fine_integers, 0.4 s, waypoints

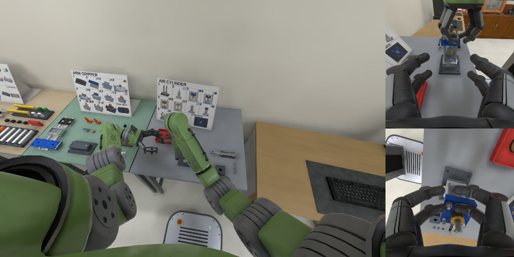R 432 124 148, 0 0 -100, 97 26 -1, 13, tips 18 -15 130, 18 14 130, -18 15 130, -18 -15 130. L 462 259 159, 0 -97 -26, -100 0 0, 72, tips 18 44 147, 18 -44 147, -18 -43 147, -18 44 146. Base. Camera 106 14 830, 58 8 -81, 14 -99 0
43195,12439,14810,-19115,-24927,97,1270,1832,-1462,13043,1842,1408,13004,-1842,1488,13020,-1842,-1491,13032,46151,25919,15944,13969,-13970,10752,7223,1843,4401,14657,1842,-4421,14673,-1842,-4340,14689,-1842,4434,14637,0,0,0

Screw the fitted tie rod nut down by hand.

42906,12288,14839,-16997,-26492,6,1474,1829,-1508,13045,1842,1526,13088,-1842,1599,13006,-1842,-1668,13064,46133,25897,15943,14034,-14025,10749,7269,1842,4387,14658,1842,-4432,14673,-1842,-4372,14690,-1842,4394,14716,-2,2,-1
